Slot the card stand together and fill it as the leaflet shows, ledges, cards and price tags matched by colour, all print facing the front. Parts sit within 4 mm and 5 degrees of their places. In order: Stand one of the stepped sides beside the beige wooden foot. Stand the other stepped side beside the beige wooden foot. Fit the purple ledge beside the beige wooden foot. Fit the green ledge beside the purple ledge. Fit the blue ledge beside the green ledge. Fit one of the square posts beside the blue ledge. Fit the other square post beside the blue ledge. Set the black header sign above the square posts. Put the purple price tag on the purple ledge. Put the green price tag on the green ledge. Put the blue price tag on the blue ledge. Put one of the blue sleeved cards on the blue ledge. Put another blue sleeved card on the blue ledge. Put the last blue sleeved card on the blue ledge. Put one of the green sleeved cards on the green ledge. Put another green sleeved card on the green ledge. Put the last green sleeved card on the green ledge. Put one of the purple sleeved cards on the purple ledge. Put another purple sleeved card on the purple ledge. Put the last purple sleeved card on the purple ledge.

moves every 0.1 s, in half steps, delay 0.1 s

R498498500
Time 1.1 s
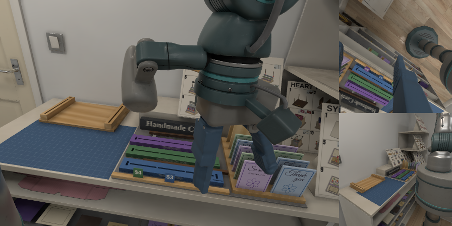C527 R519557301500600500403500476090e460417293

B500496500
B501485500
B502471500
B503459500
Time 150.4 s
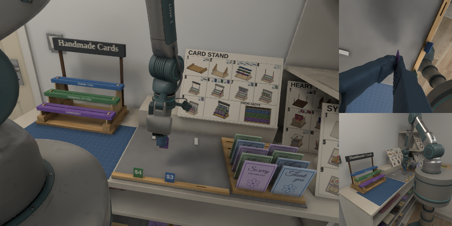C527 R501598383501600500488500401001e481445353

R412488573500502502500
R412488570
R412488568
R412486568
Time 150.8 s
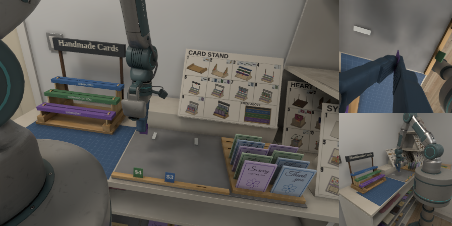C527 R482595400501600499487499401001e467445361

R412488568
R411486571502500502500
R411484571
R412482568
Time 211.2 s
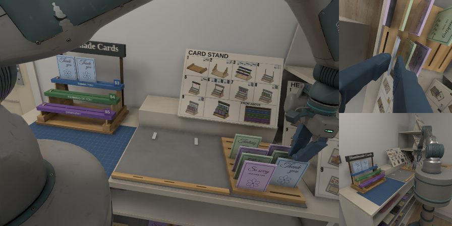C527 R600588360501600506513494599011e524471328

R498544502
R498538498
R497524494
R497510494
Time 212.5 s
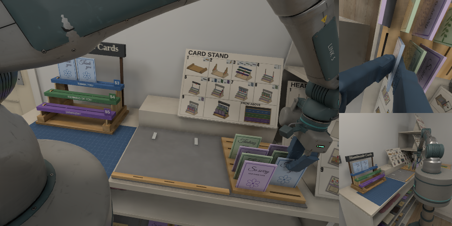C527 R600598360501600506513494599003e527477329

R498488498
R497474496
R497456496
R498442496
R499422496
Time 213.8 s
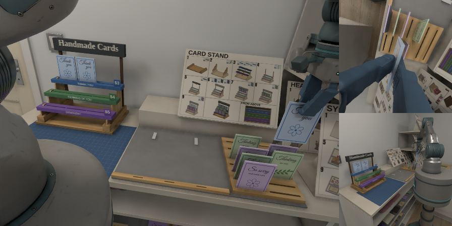C527 R592552364502600506513494599003e510452326

R408470552
R405482557
R403490557
R403494559
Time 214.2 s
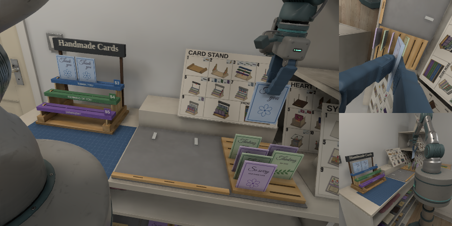C527 R573546376501600504513495599003e497442330

R405494561500500502500
R405492561
R405492561
R405492561500500500500
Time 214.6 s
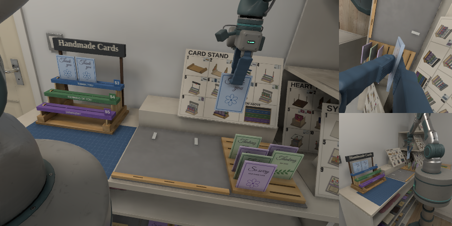C527 R552545390501600504513496599003e485436334

R407494561
R407494561498500502500
R407492561
R405492559
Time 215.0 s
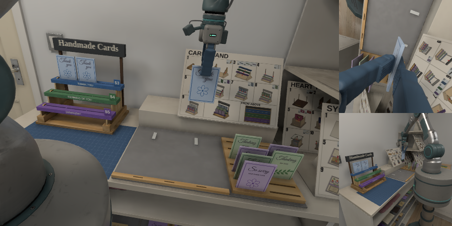C527 R532544404501600503513497599003e476434339

R405492557
R405492557
R407492559500500502500
R407492561
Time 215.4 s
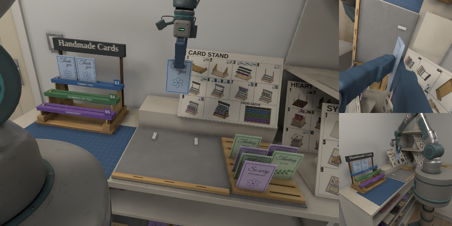C527 R511543418501600502513498599003e467433344

R405492561
R403492558
R405492557500500500500
R407492555
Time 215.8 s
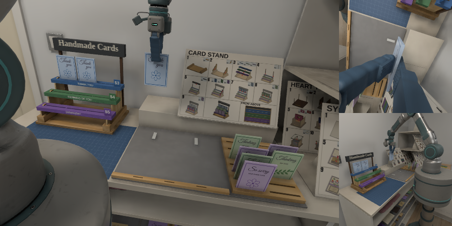C527 R491542432501600502513498599003e460435350

R407494555500500502500
R407492557
R407490559500500502500
R408494561
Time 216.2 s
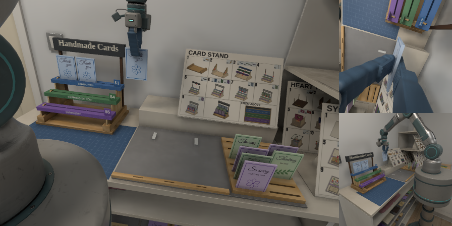C527 R470541445501600501514499599003e452439358

R409500559
R409506557
R411512555
R418526550500500500500
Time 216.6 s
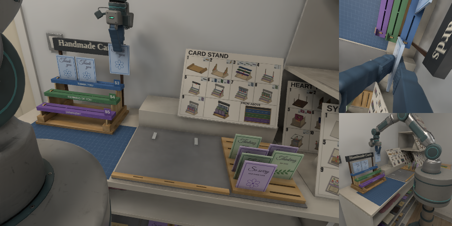C527 R451541458501600500514500599003e444446367

R431538542
R455546526
R479544511
R494530501
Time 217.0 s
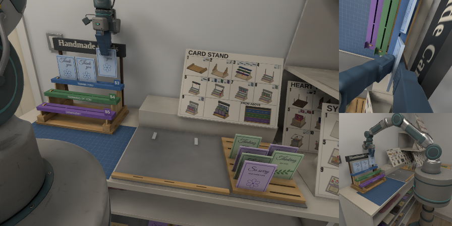C527 R437548467501600499514500599003e438456377

R498518498
R500506498
hold
R499498496
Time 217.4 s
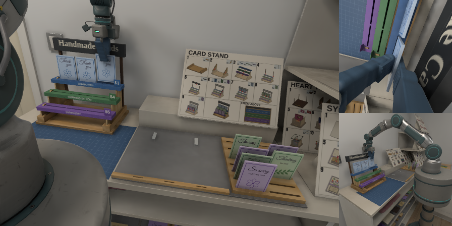C527 R435555469500600500514500599003e437458378

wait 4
R501496496
hold
hold
hold
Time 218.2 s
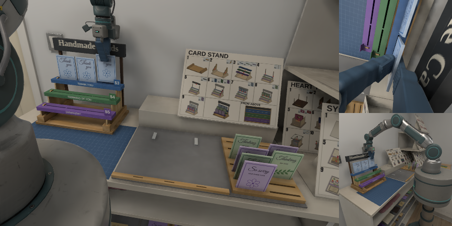C527 R435555468500600500514500599003e438458378

R497500496
R497502496
R497504496
R496506499
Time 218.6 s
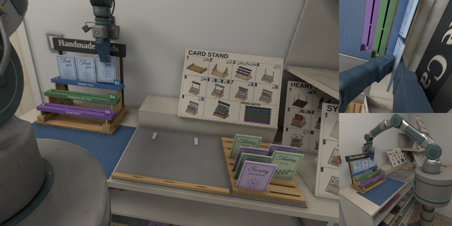C527 R435555468500600500514500599003e437458378

R496506499
R497504496
R499504496
R499504496
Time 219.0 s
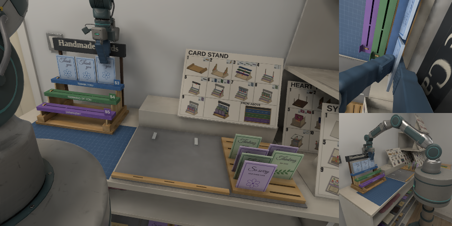C527 R435557468500600500514500599003e437458379

R499506496
R499506496
R500506498
R500506498
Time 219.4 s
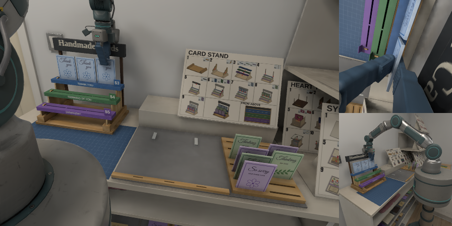C527 R435559468500600500514500599003e437459379

R497506496
R497504496
R497502496
R499496496
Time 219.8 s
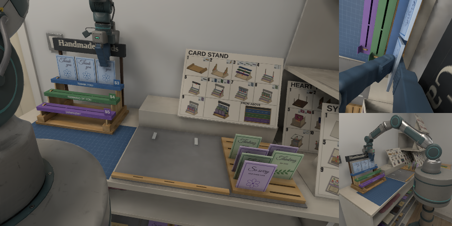C527 R435560468500600500514500599003e437460379

hold
hold
hold
hold
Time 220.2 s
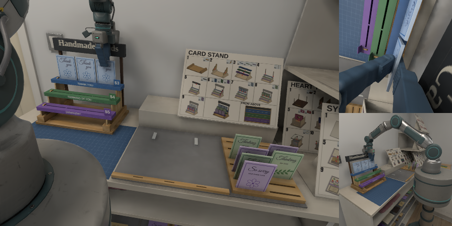C527 R435560468500600500514500599003e437459379

hold
R500498498500500500507
hold
R500498500500500500514
R498498500500500500507
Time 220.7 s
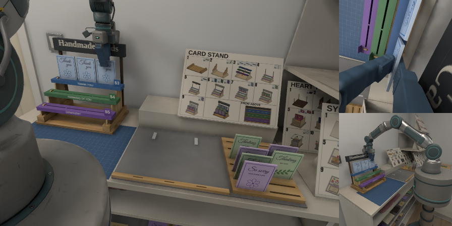C527 R435560468500600500514500599009e437460379

hold
hold
R499496496
hold
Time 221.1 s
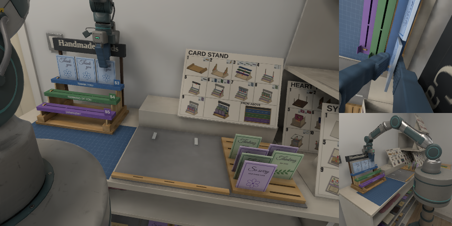C527 R435560469500600500514500599013e437460380

R500496498
R500498500
R500494502
R500484500
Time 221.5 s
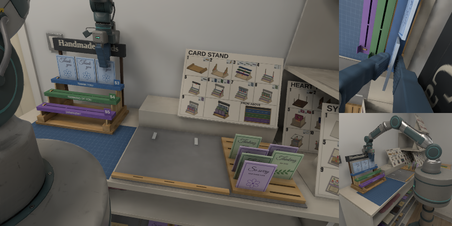C527 R435560469500600500514500599013e437460380

R498470498
R498454498
R498448498
R498448498
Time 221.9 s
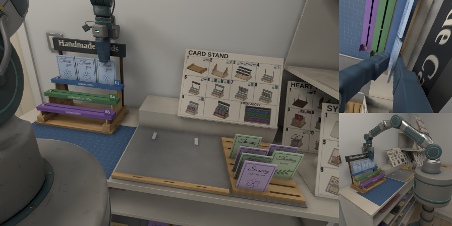C527 R435553470500600500514500599013e437459379

R505456493500496500503
R522466483500488500503
R546482468500480500495
R568498457500472500500
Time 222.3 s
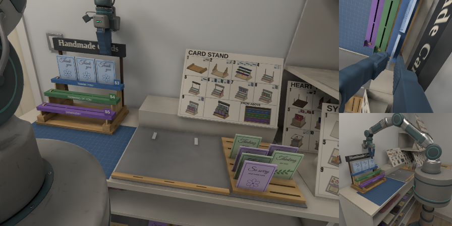C527 R438545468500600500507500600016e438455376

R580510452500466498500
R576514455500462498500
R569516457498462498500
R568516456498462498500
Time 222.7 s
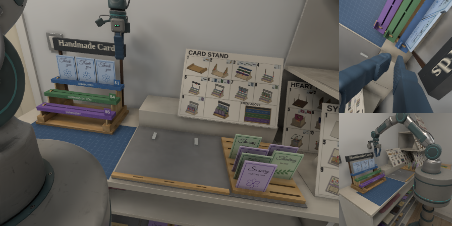C527 R455548458501600501481500598011e445448370

R566516456500462498500
R562514456501464498500
R559512459499464497500
R555512462499462497500
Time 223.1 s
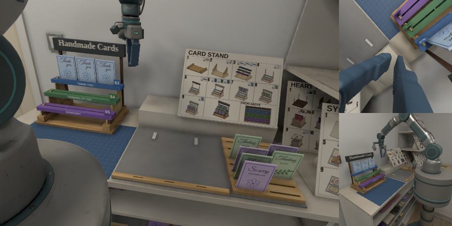C527 R468551450501600501457500590011e452445365

R555512464499462497500
R552510465499462497500
R551510466500462497500
R551510468499462499500
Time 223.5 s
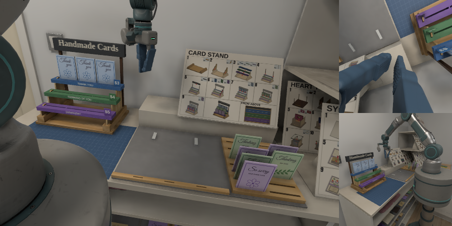C527 R481555442503600501430501572011e457443362

R550510466499462499500
R550508466500464497500
R550508467500464497500
R550508470499462498500
